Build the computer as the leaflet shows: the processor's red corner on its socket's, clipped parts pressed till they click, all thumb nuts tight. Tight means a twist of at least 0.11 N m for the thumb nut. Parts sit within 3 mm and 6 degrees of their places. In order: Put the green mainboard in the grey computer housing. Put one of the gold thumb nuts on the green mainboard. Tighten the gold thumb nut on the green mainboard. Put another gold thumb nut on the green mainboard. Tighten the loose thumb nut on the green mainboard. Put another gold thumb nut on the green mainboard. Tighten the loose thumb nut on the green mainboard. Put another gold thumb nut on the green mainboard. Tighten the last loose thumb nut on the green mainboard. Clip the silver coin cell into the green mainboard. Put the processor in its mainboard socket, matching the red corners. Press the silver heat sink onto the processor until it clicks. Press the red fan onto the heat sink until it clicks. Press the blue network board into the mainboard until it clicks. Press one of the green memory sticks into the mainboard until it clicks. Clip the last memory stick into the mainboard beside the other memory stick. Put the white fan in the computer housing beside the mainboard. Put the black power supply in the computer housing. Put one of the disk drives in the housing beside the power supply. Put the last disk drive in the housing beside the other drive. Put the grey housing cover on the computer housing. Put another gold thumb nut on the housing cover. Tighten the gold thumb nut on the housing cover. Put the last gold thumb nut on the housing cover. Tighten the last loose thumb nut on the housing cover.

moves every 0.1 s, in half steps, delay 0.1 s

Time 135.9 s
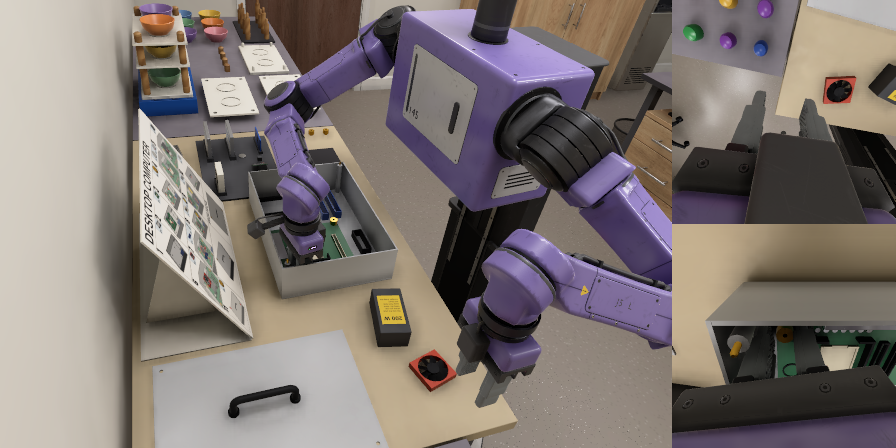C539 R494680430500600500434500575024e481627512 L558645346500600500467500594040e635619362

R498500501499352498500e504504502
R498500501500352500500e503504500
R498500501500352500500e503504500
R500500500500360500500e503504500
R500498500500398500500
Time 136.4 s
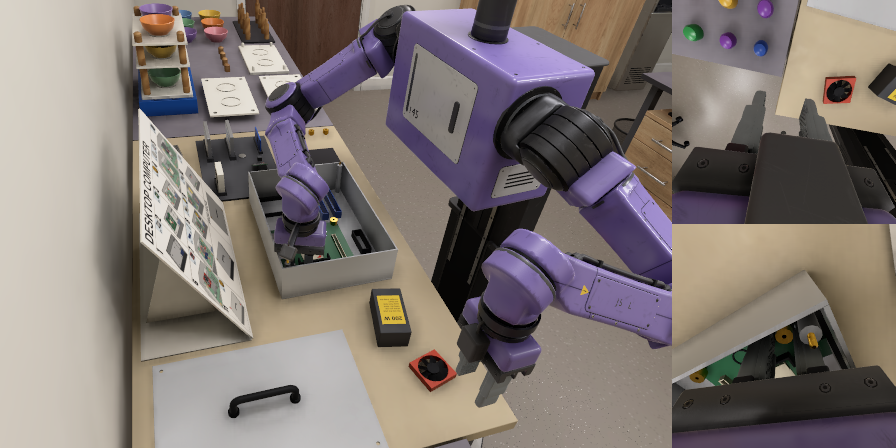C539 R493681430500600500400500491024e482627513 L558645346500600500467500594040e635619362

hold
R500500500
hold
hold
R500500500500500500476
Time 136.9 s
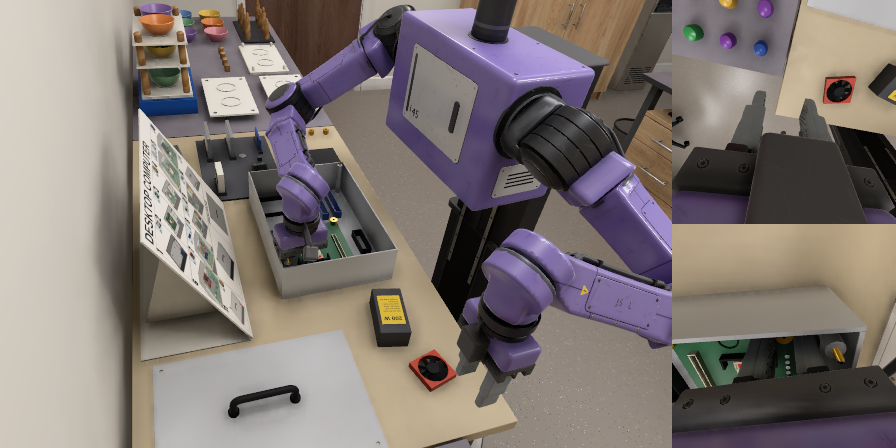C539 R493680430500600500409500458024e482627512 L558645346500600500467500594040e635619362

hold
hold
hold
R500500500500508500500
R500500500500546500500e500502503
